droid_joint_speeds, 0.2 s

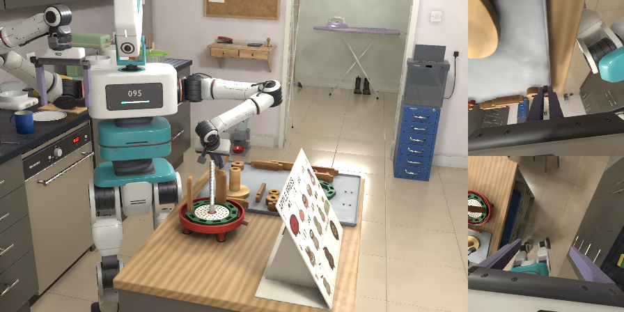R joints 144 45 -103 96 -49 111 -105, 360 -230 1260, 0 0 -100, -34 -94 0, 128. L joints 97 56 -116 129 -71 105 -137, 179 314 940, -60 36 -72, -50 -86 -1, 11. Torso joints 385. Base. Camera 1996 -168 1679, -90 27 -35, 28 96 2

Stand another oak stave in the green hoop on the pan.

[0.00, -0.01, 0.00, -0.01, 0.00, 0.01, -0.01, 0.00, 0.61, -0.15, 0.18, -0.02, 0.44, 0.14, 0.23, 1.00, -0.003, 0.000, 0.000, 0.00]
